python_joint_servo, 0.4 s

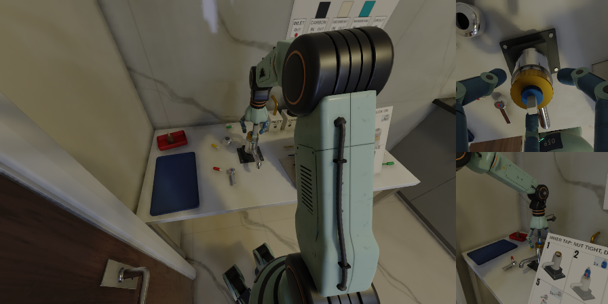R joints 25 20 91 5 59 129, 454 -213 141, 0 0 -100, -92 -40 0, 68, tips 0 -42 146, 36 21 146, -37 21 146. Torso joints 205. Base. Camera 44 169 632, 57 -35 -74, -52 -85 0
arm.servo_j([0.439, 0.353, 1.587, 0.089, 1.038, 2.252])
arm.gripper.move(0.068)
arm.move_thumb(0.000, -0.042, 0.146)
arm.move_index(0.036, 0.021, 0.146)
arm.move_middle(-0.037, 0.021, 0.146)
torso.move(0.205)
base.move(0.000, 0.000, 0.000)

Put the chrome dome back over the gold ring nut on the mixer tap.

arm.servo_j([0.435, 0.291, 1.571, 0.093, 1.063, 2.163])
arm.move_thumb(0.000, -0.043, 0.146)
arm.move_index(0.037, 0.021, 0.146)
arm.move_middle(-0.037, 0.022, 0.147)
